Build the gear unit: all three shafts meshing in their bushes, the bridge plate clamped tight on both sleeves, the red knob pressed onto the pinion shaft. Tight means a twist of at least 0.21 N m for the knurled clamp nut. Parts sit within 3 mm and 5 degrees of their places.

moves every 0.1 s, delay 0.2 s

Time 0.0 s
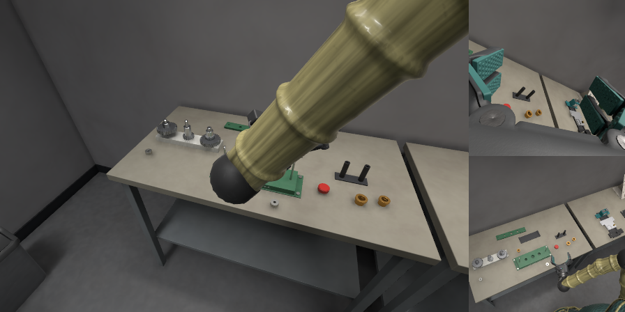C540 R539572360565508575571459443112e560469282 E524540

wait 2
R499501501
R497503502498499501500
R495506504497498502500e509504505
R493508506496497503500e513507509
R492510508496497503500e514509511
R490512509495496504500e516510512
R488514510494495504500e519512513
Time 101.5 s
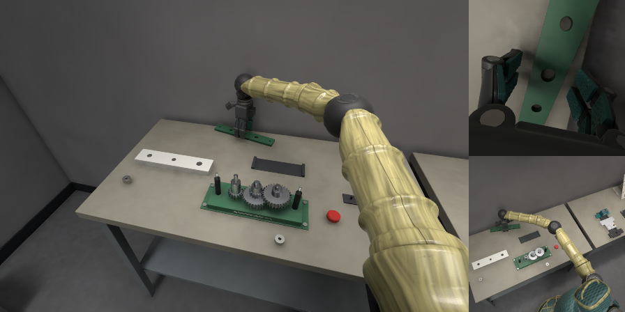C540 R512656478500600500544500590076e571575377 E486540

hold
hold
R500499499500501500460
R500499499500501500460
R500499500500500500460
R499500500500500500460
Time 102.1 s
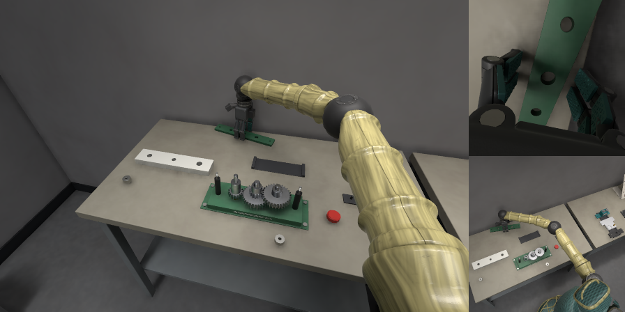C540 R512658478500600500544500590075e571576377 E486540

R499500499500500500490
R499500499500500500490
R499499500500500500490
R499491499
R500482495
R501474482500498500500
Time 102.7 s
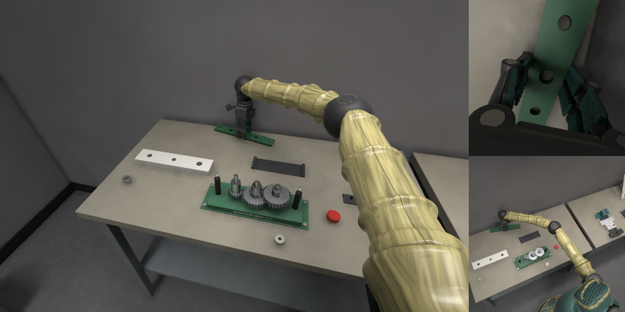C540 R512657478500600500544500590050e571576377 E486540

R502470467500497500500
R503470458500497500500e544480489
R503471455499496500500e543480486
R503472454499496500500e539481486
R503472453499496500500e536481485
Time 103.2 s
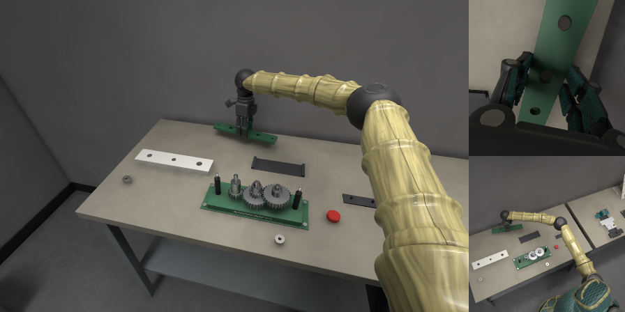C540 R512646466500600501541499591050e585567373 E486540

R503471453499496500500
R503471453498496500500
R503471454498496500500
R503471453499496500500
R502471453499496500500
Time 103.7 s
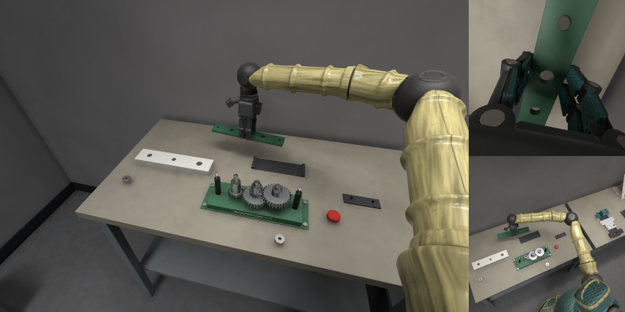C540 R514631442500600501534499594050e604557365 E486540

R502472453499497500500
R502474452499497500500e524492484
R503478452499496500500
R503489457499496500500
R502501464499497500500
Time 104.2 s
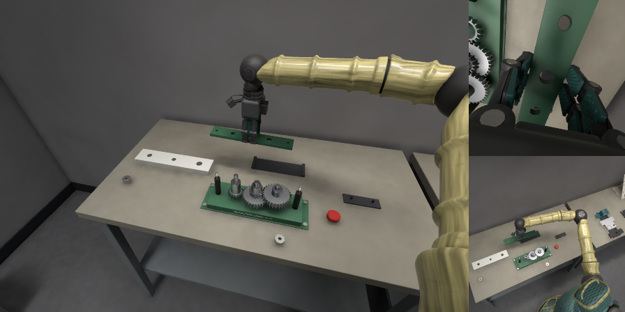C540 R516618417500600501528499596050e619550356 E486540

R500510478
R500512491499499500500
R500508498
hold
hold
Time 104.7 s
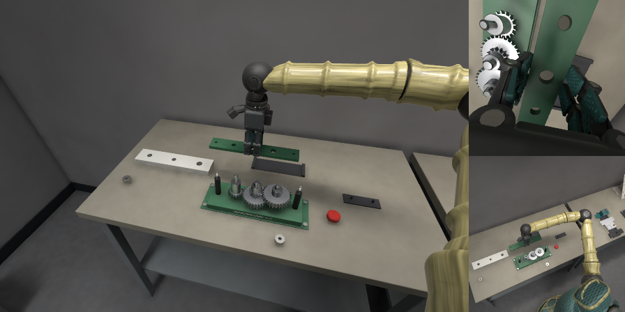C540 R517619401500600501523499597050e625550352 E486540

hold
hold
hold
R500499491
R500499482
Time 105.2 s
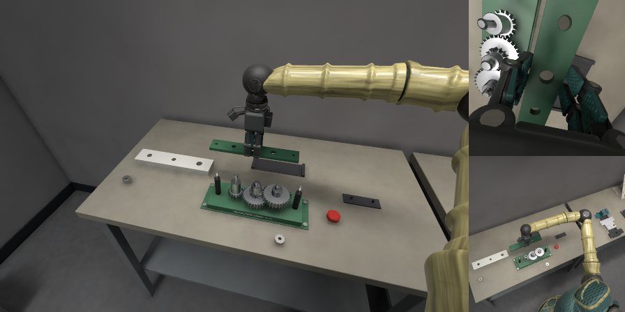C540 R517619401500600500523500597050e625550352 E486540

R501500477
R501500475
R501501475e508504495
R502500475
R502501475499500500500
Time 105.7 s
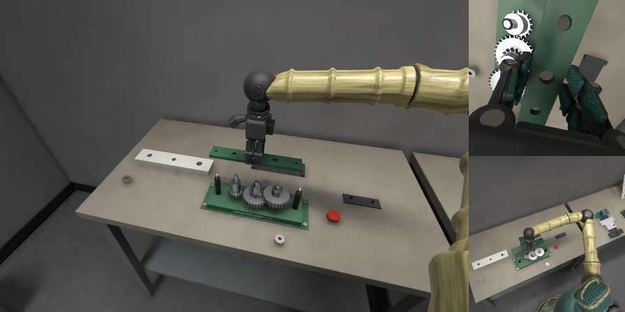C540 R518620391500600501523499597050e628550350 E486540

R501501475
R501501475
R501501476
R501503483
R500505491
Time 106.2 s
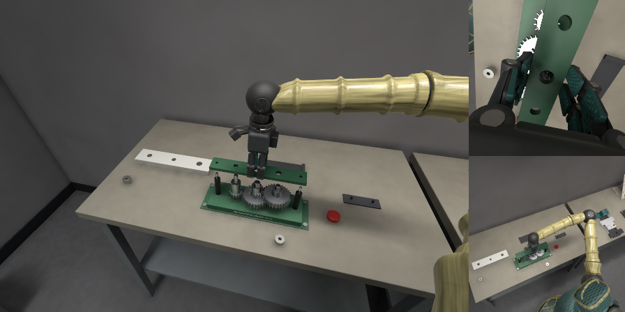C540 R519622378500600500523500597050e633551347 E486540

R499503496
hold
hold
hold
R500501500
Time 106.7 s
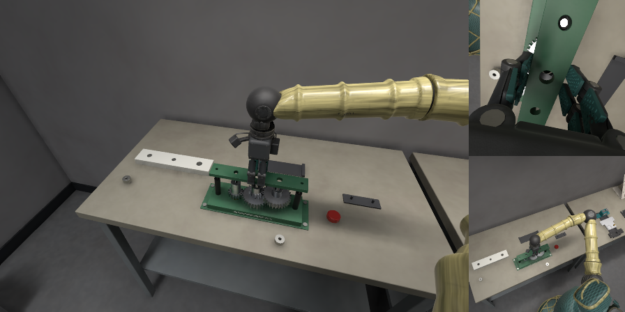C540 R519624374500600500523500597050e634552346 E486540

R500504500500500499500
R500506500
R500506500
R500506500
R500505500
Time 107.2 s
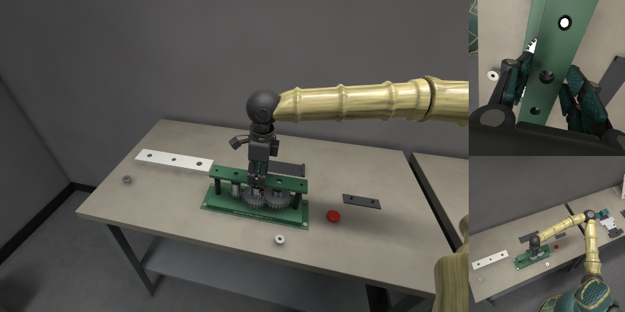C540 R519626375500600500523500597050e634552347 E486540

R500505501
R501504501
R501503501
R501504500
R500505498
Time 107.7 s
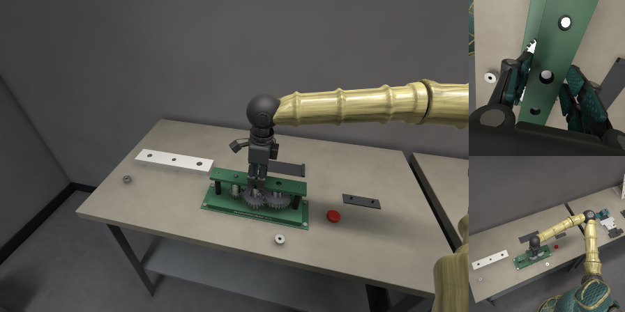C540 R519629375500600500523500597050e634553347 E486540

R500506496
R500507497
R500505499
R500503499e499506502
R501503499e500506501
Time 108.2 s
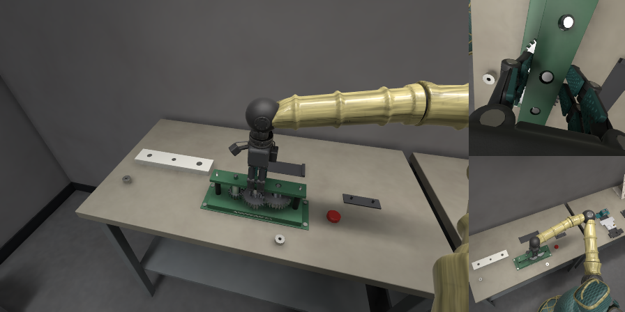C540 R519631374500600500523499597050e633554347 E486540

R501502500
hold
hold
R501503499500500499516
hold
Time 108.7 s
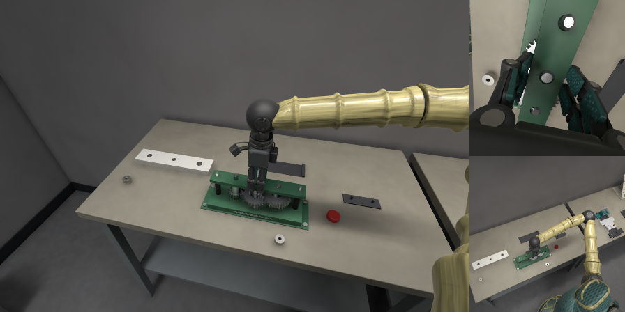C540 R519632375500600500523500597050e634555348 E486540

hold
hold
R499499500
hold
hold
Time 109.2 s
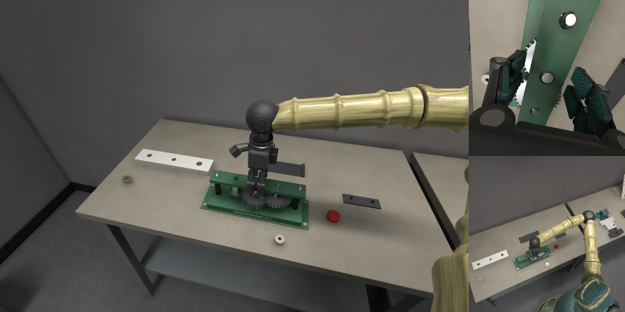C540 R519632374501600500523500597066e633555348 E486540

hold
R498490500
R495479501
R482473504500497500500
R467474507500494500500
R455481511500492500500
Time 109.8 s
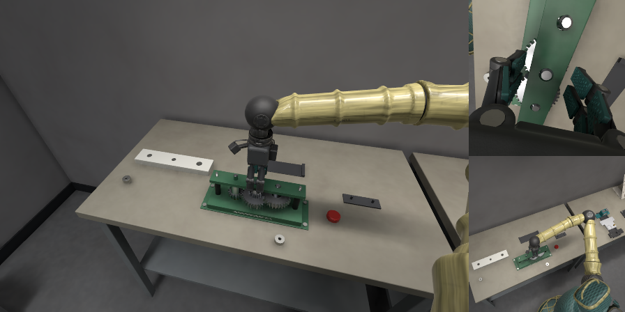C540 R518628375501600500523500597066e633553348 E486540

R449492512500492500500e452491528
R447501512500492500500e448498529
R446505513500492500500
R446508513500491500500
R446509513501491501500
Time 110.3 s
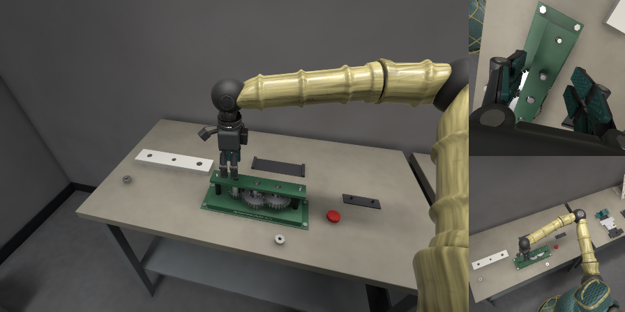C540 R495620380501600500509500600066e611547360 E486540

R446510513501492501500
R447511513501492501500
R447511513501492501500e448511515
R447510513501492501500
R447510513501492501500
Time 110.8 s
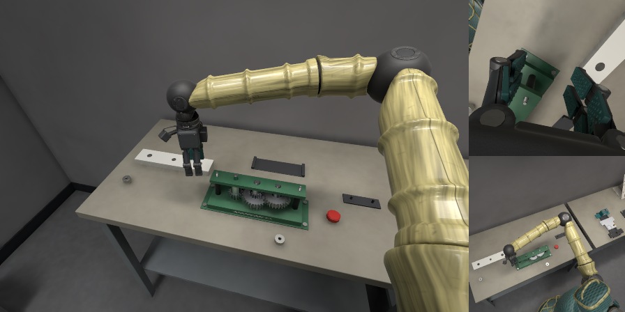C540 R466625387501600500494500600066e582547371 E486540

R447511513501492501500
R448511512501492501500
R449511513501492501500
R452512512501493501500
R454513512501493501500
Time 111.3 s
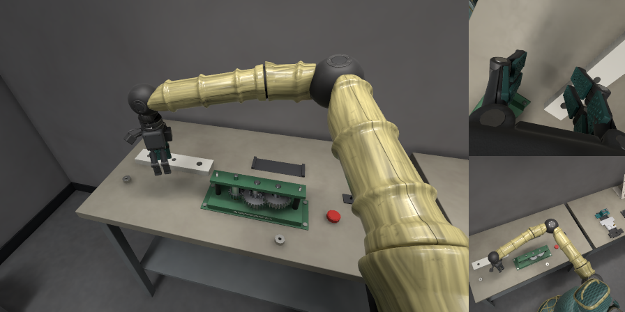C540 R438631394501600500479501598066e554553375 E486540

R456513511501493500500
R459515511501493500500
R464518510501494501500
R470521508501495501500
R478518506501496501500
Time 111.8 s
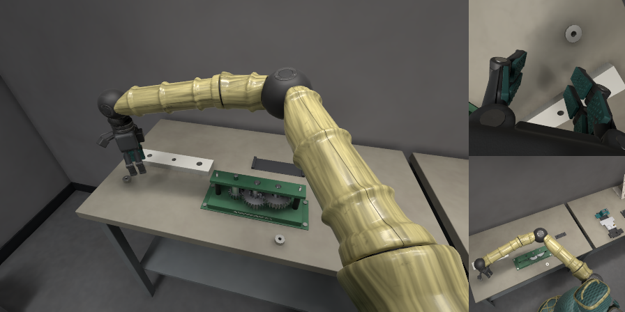C540 R414638400501600499466501594066e528560374 E486540

R485513504501497501500
R493506503
R498502502
R500500500
hold
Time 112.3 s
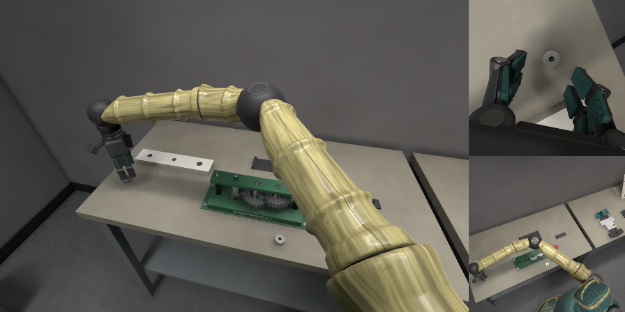C540 R403646403500600499460501592066e516566372 E486540

R499499499500500500488
R495495498
R491491496
R491497496
R493506497
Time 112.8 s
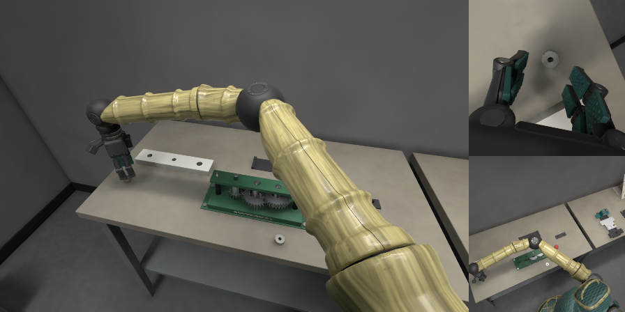C540 R402645403500600500460500592054e515566371 E486540

R497508499
R499503500
hold
hold
R500508500
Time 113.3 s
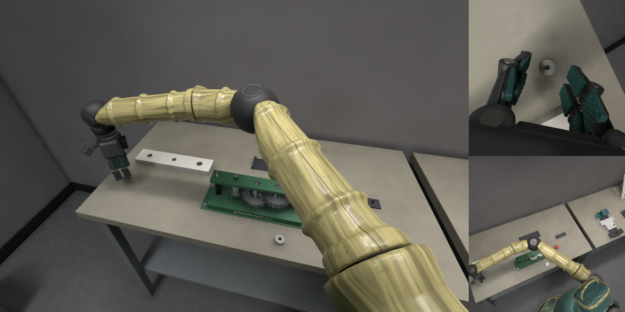C540 R399646401500600500460500592054e512567370 E486540

R501516501
R500520500501500500500
R500519500
R500517500
R500513500
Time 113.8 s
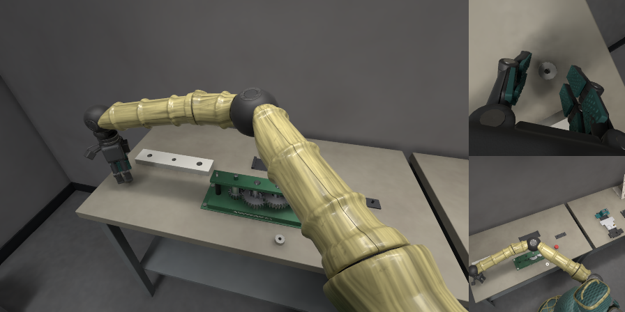C540 R399651402500600500460500592054e512570371 E486540

R500507499
hold
hold
hold
hold
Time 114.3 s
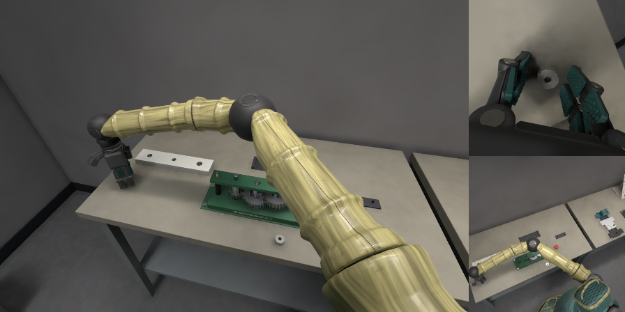C540 R399657402500600501460499592054e511573371 E486540

hold
R500500500500500500460
R500500500500500500460
R500500500500500500460
R499500500500500500467
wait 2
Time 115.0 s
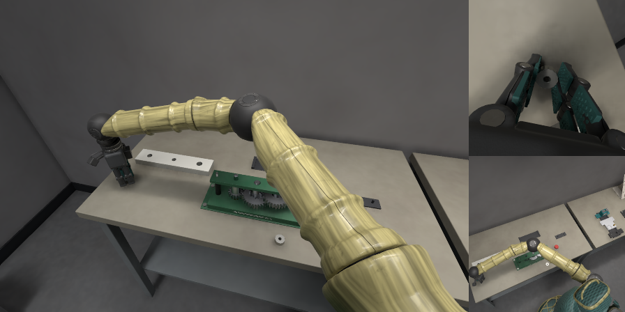C540 R399657402500600501460499592027e511573371 E486540

R501495499
R502486499
R511478498500498500500
R526476495500497500500e531486508
R539476493499496500500
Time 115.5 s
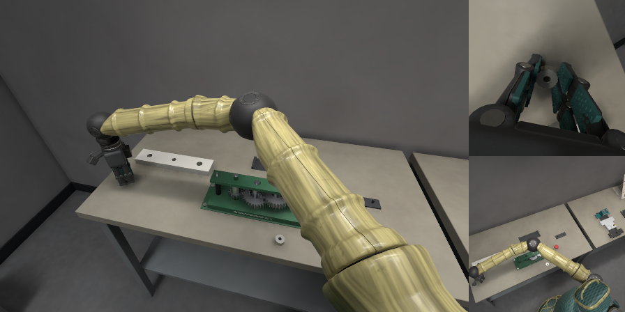C540 R399654401500600501460499592027e512571371 E486540

R545477492499496500500
R547477491499496499500
R547477490499495499500
R548477491499495499500
R549477491499495499500
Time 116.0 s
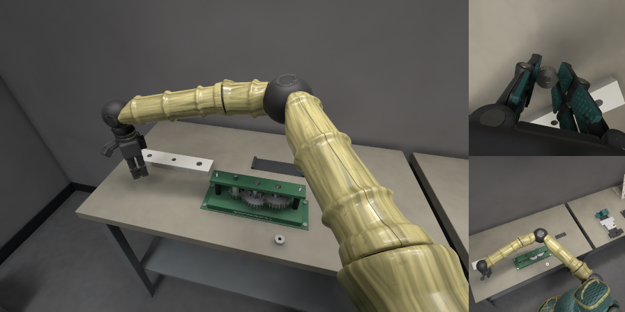C540 R418642398499600501454499589027e534562375 E486540

R548477491499495499500
R548477491499495499500
R548477491499495499500e550489494
R548477491499496500500e550490492
R548478490499496499500e549490490
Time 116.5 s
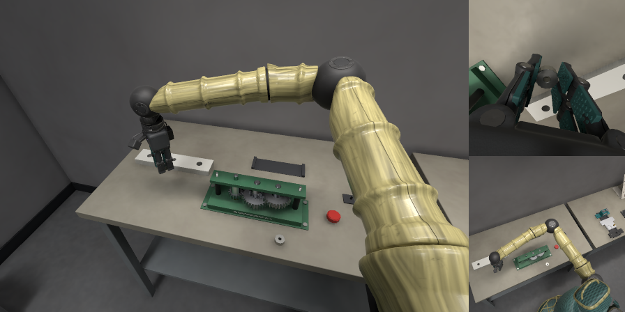C540 R444630393500600501445499584027e561553375 E486540

R548478490500495499500e548491488
R548479490500495499500e549492486
R549480491499495499500e549493484
R547488491499495499500e543499485
R540499492499496499500
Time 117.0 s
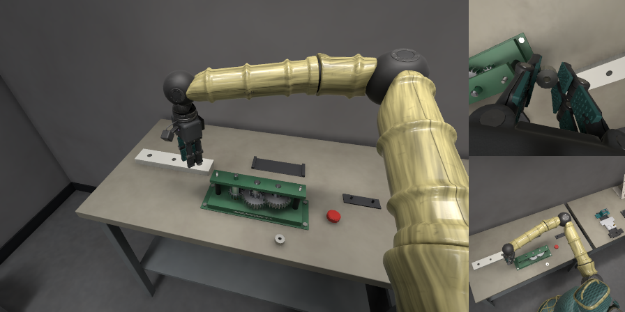C540 R470618388499600502438498579027e587548370 E486540

R528508495500497499500
R514513498
R504511499
R500506499
hold
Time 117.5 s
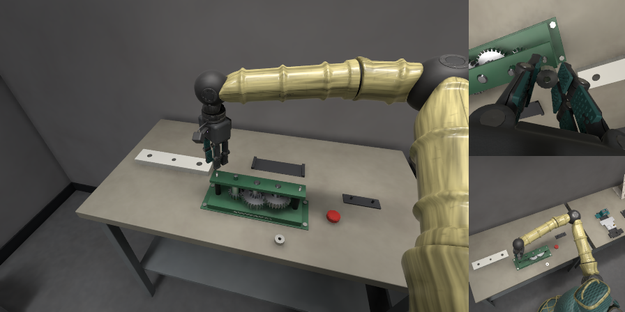C540 R487618385500600501433499574027e604549364 E486540

R500499500
R500499500
hold
R499500499
R498504496499500500500
R497509494
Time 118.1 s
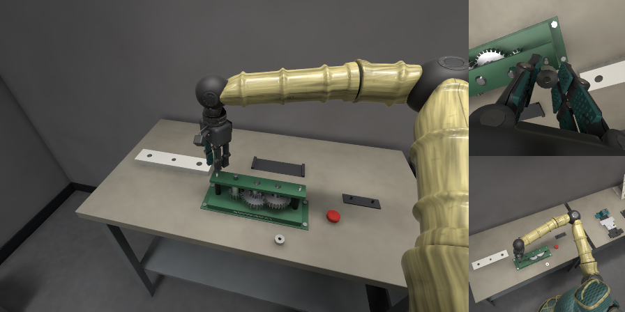C540 R488620384500600501433499574027e605550364 E486540

R498511495499500500500
R499510497
R499508498
R499507499
R499507500
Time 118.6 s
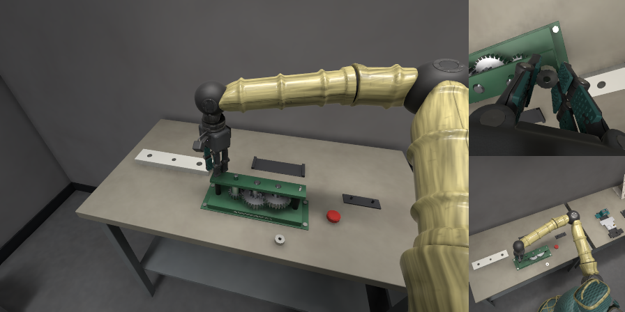C540 R487624382500600500433500574027e604552365 E486540

R500507500
hold
hold
R500502500500522500500
R500502500500543500500e500499500
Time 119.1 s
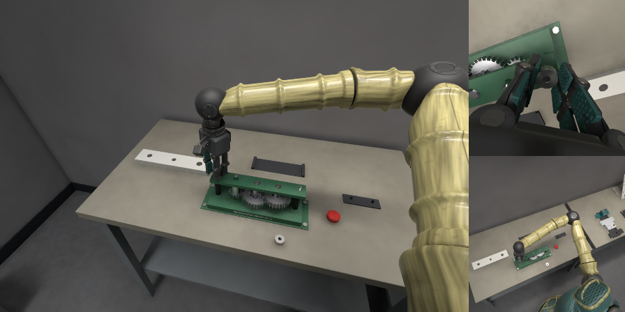C540 R487627382500600500433500574027e603553365 E486540

R500502500500552500500
R500502500500553501500
R500502500500553500500
R500502500500553500500e500496499
R500502500500553501500
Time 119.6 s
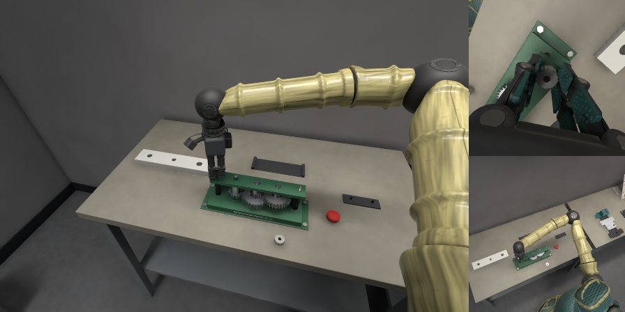C540 R487627382500600500497500600027e603551365 E486540

R501502500500553500500
R501502500500553500500
R500502500500553500500e500495499
R500502500500553500500
R501502500500553501500
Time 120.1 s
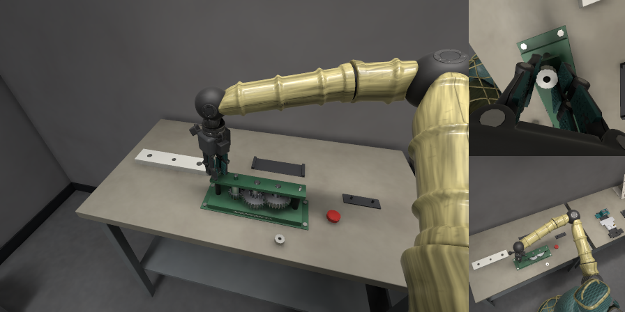C540 R487627382500600500581500559027e602546364 E486540

R501502500500553500500e501493498
R501502500500553500500
R501502500500553501500
R501502500500553500500e500492498
R501502500500554500500
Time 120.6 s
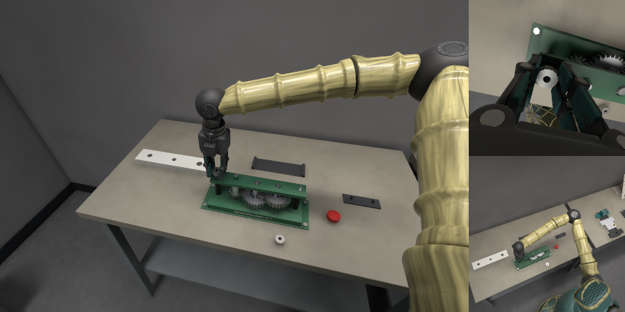C540 R487627382500600500594500466027e601543363 E486540

R501502500500554500500
R501502500500548500500e500493498
R501502500500529500500
hold
R501502500500502500500
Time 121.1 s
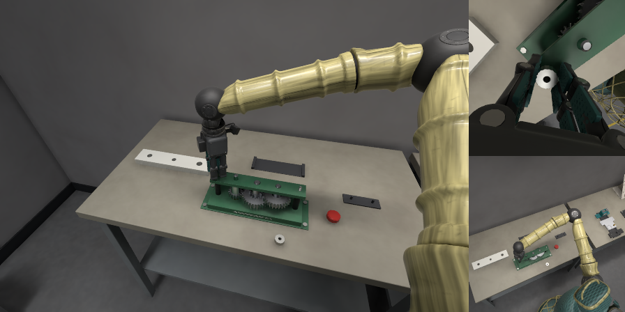C540 R487627382500600500526500404027e600538362 E486540

hold
R501502500500500500513
hold
hold
R500500500
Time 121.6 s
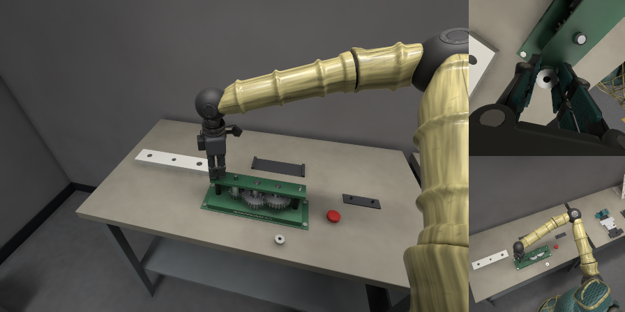C540 R487628382500600499517499402030e600537362 E486540

R499500500500495500500
R499500500500477500500
R500499500500458500500
R500500500500450500500e504511502
R500500499500448500500
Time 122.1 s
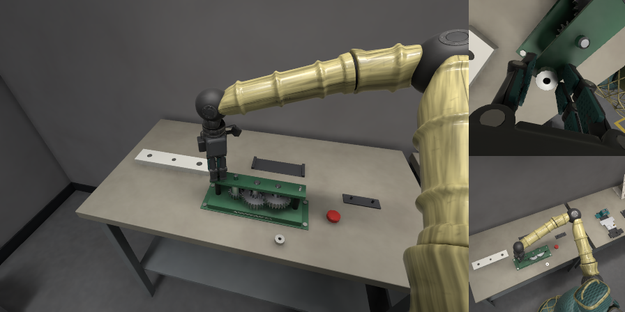C540 R487628382500600499532499405040e600538362 E486540

R499500499500448500500
R499500500500448500500e503509502
R499500500500448500500
R500500500500448500500
R500500500501448500500e503509501
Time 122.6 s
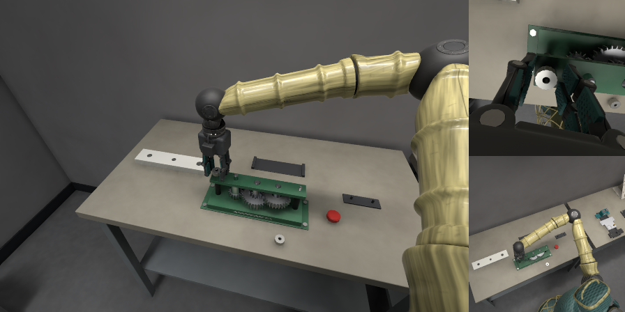C540 R487628382500600499596500471040e601543363 E486540

R500500499500449500500
R500500499500449500500
R499500500500448500500e501509502
R499500500500448500500
R500500500500448500500
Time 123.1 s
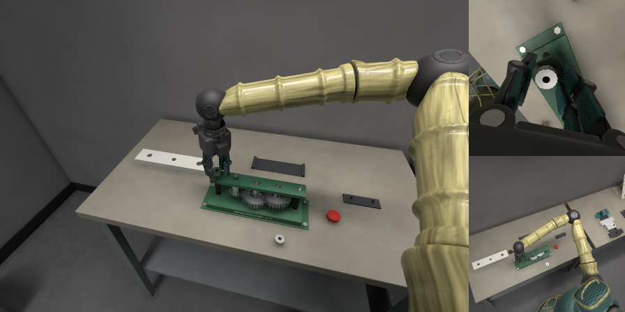C540 R487628382500600500578500562040e603547364 E486540

R500500500500448500500
R499499499500448500500e502507501
R499500499500448500500
R500501500500449500500e502508501
R500500500501449500500
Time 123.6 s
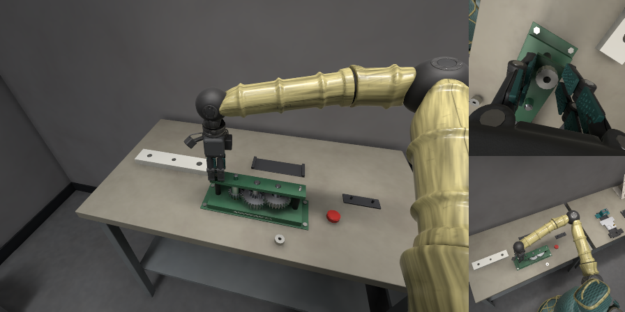C540 R487628382500600499492501600040e603551365 E486540

R499499500501448500500e501507501
R499499499500448500500
R500500500500448499500
R500500500500448499500e501505501
R499500499500448500500
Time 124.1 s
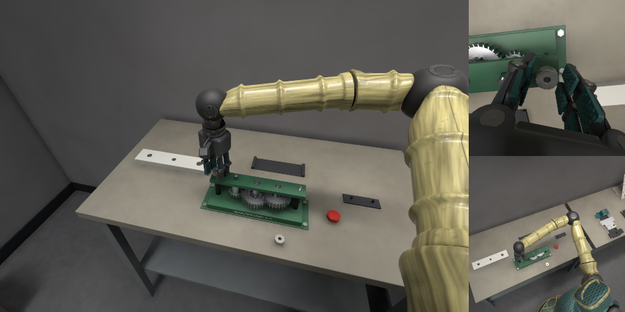C540 R487628382499600500414500550040e604555365 E486540

R499500500500448500500
R500500500500448500500e501507501
R500500500500449500500
R500500499500449500500
R499500499501449500500e499506501
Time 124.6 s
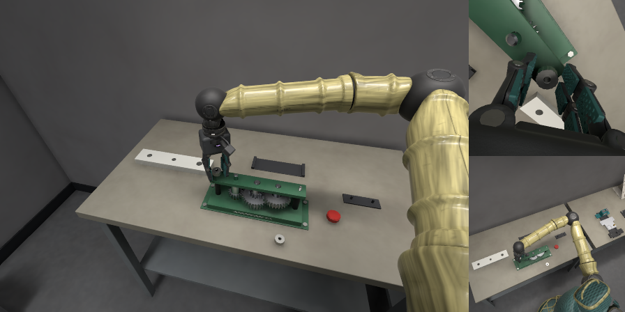C540 R487628382500600499410500457040e604557366 E486540

R499500499501463500500
R500500500500484500500
hold
hold
R500500500500500500460
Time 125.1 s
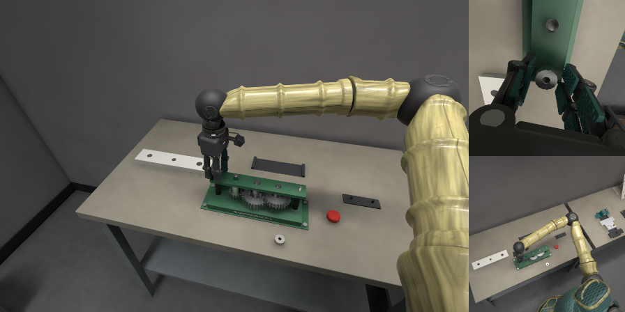C540 R487628382500600500460500408040e605560366 E486540

hold
hold
hold
R499500500500501500500
R499500500500516500500
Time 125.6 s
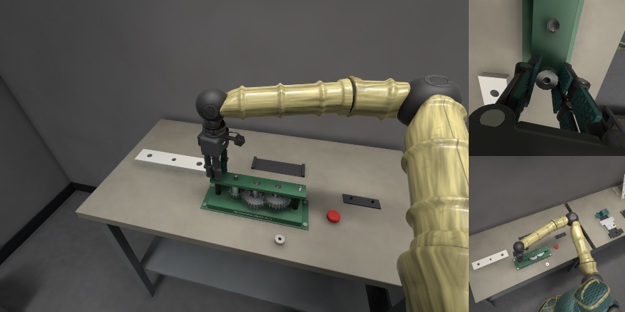C540 R487628382500600499461499408027e605560366 E486540

R500500500500536500500
R500500500500548500500
R500500500500552500500e498498500
R500500500500552500500
R500500500500552500500
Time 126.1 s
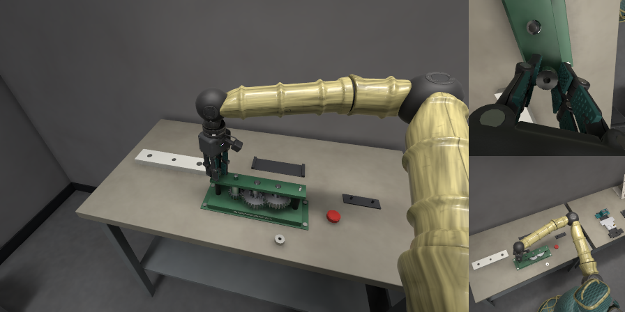C540 R487628382500600500425499434027e605558366 E486540

R500500500500552500500
R500500500500552500500e501495499
R500500500500552500500
R500500500500552500500
R500500500500552500500e501495499
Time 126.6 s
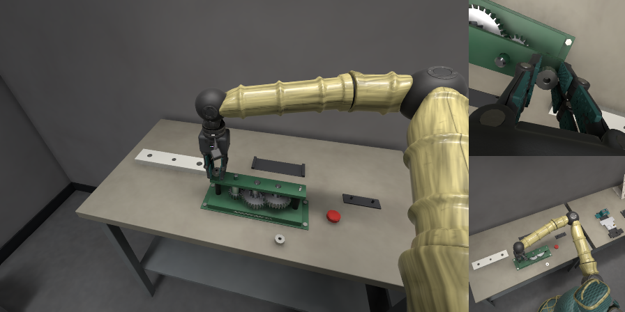C540 R487628382500600500403500525027e604555365 E486540

R500500500500552501500
R500500500500552501500
R501500500500552500500e501496499
R501500500500552500500
R501500500500552500500
